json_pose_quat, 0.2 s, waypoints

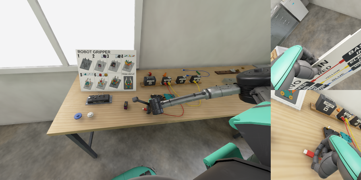R 409 -263 -4, 5 8 -100, 76 -65 -1, 0, tips 17 38 107, 19 51 108, 6 44 74, -10 41 66, -22 39 60. L 104 624 380, -7 -14 -99, -45 -88 15, 0, tips 16 -39 125, 23 -52 126, 4 -51 125, -13 -51 122, -27 -53 109. Base. Camera 111 -31 532, 66 -29 -69, -38 -93 3
{"right": {"position": [0.409, -0.263, -0.004], "rotation": [0.026, -0.908, -0.416, -0.042], "gripper": 0.000, "thumb": [0.017, 0.038, 0.107], "index": [0.019, 0.051, 0.108], "middle": [0.006, 0.044, 0.074], "ring": [-0.010, 0.041, 0.066], "little": [-0.022, 0.039, 0.060]}, "left": {"position": [0.104, 0.624, 0.380], "rotation": [0.074, 0.969, -0.233, -0.017], "gripper": 0.000, "thumb": [0.016, -0.039, 0.125], "index": [0.023, -0.052, 0.126], "middle": [0.004, -0.051, 0.125], "ring": [-0.013, -0.051, 0.122], "little": [-0.027, -0.053, 0.109]}, "base": [0.000, 0.000, 0.000]}

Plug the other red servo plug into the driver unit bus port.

{"right": {"position": [0.409, -0.265, -0.006], "rotation": [0.026, -0.908, -0.416, -0.041], "thumb": [0.018, 0.042, 0.105], "index": [0.020, 0.048, 0.107], "middle": [0.006, 0.044, 0.073], "ring": [-0.010, 0.041, 0.065], "little": [-0.022, 0.039, 0.059]}, "left": {"position": [0.104, 0.623, 0.381], "thumb": [0.016, -0.058, 0.117], "index": [0.020, -0.039, 0.121], "middle": [0.004, -0.049, 0.124], "ring": [-0.012, -0.048, 0.121]}}
